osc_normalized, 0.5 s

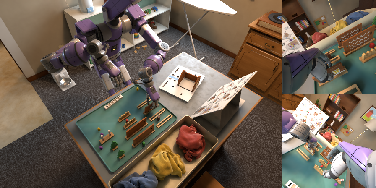R 465 -236 1092, 0 0 -100, 97 26 0, 41, tips 15 19 124, 21 75 126, 4 75 126, -13 75 122. L 601 -80 879, 1 -14 -99, -100 -6 0, 21, tips 16 -30 124, 23 -65 125, 6 -67 125, -10 -41 65. Base. Camera 1129 -558 1816, -52 39 -76, 61 79 -1

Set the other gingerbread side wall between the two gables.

[0.000, 0.000, 0.000, 0.000, 0.000, 0.000, 0.15, 0.000, 0.000, 0.000, 0.000, 0.000, 0.000, 0.000, 0.000, 0.000, 0.000, 0.000, 0.000, -0.001, -0.003, -0.074, 0.008, -0.003, 0.008, 0.72, -0.003, -0.020, -0.004, 0.000, 0.006, 0.000, 0.000, 0.017, -0.003, 0.000, 0.000, 0.000, 0.000, 0.000, 0.000]
